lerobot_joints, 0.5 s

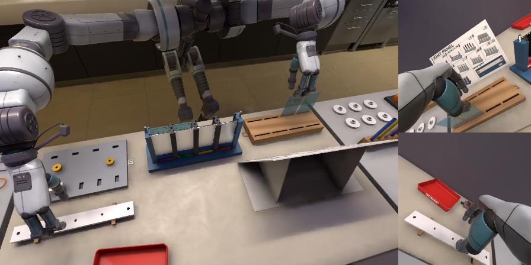R joints -12 111 42 71 101 -49 7, 821 -722 102, 3 0 -100, 98 -18 3, 59, tips 22 19 153, 30 98 155, 5 98 154. L joints 146 53 -91 119 74 -75 59, 720 144 178, 5 -1 -100, -98 18 -5, 23, tips 21 -37 153, 30 -80 155, 6 -80 155. Torso joints 284. Camera 1136 -459 669, -57 27 -78, 40 91 2
{"right_j1.pos": -12.2, "right_j2.pos": 110.8, "right_j3.pos": 42.2, "right_j4.pos": 70.7, "right_j5.pos": 101.1, "right_j6.pos": -48.8, "right_j7.pos": 7.5, "right_grip.pos": 50, "right_thumb_x.pos": 21.6, "right_thumb_y.pos": 18.7, "right_thumb_z.pos": 153.2, "right_index_x.pos": 29.8, "right_index_y.pos": 98.0, "right_index_z.pos": 154.6, "right_middle_x.pos": 5.4, "right_middle_y.pos": 98.1, "right_middle_z.pos": 154.5, "left_j1.pos": 146.1, "left_j2.pos": 53.4, "left_j3.pos": -91.5, "left_j4.pos": 119.0, "left_j5.pos": 74.1, "left_j6.pos": -75.0, "left_j7.pos": 58.8, "left_grip.pos": 19, "left_thumb_x.pos": 21.4, "left_thumb_y.pos": -36.8, "left_thumb_z.pos": 152.9, "left_index_x.pos": 30.0, "left_index_y.pos": -80.0, "left_index_z.pos": 155.0, "left_middle_x.pos": 5.7, "left_middle_y.pos": -79.9, "left_middle_z.pos": 154.7, "t1.pos": 283.9}

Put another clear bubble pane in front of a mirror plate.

{"right_j1.pos": -12.6, "right_j2.pos": 110.9, "right_j3.pos": 42.1, "right_j4.pos": 70.7, "right_j5.pos": 101.1, "right_j6.pos": -48.5, "right_j7.pos": 7.5, "right_grip.pos": 50, "right_thumb_x.pos": 21.7, "right_thumb_y.pos": 18.4, "right_thumb_z.pos": 153.2, "right_index_x.pos": 29.8, "right_index_y.pos": 98.0, "right_index_z.pos": 154.6, "right_middle_x.pos": 5.4, "right_middle_y.pos": 98.1, "right_middle_z.pos": 154.4, "left_j1.pos": 142.6, "left_j2.pos": 57.5, "left_j3.pos": -92.6, "left_j4.pos": 121.0, "left_j5.pos": 70.8, "left_j6.pos": -72.4, "left_j7.pos": 57.6, "left_grip.pos": 19, "left_thumb_x.pos": 21.5, "left_thumb_y.pos": -36.6, "left_thumb_z.pos": 153.0, "left_index_x.pos": 30.0, "left_index_y.pos": -80.1, "left_index_z.pos": 154.9, "left_middle_x.pos": 5.7, "left_middle_y.pos": -79.1, "left_middle_z.pos": 154.6, "t1.pos": 287.1}
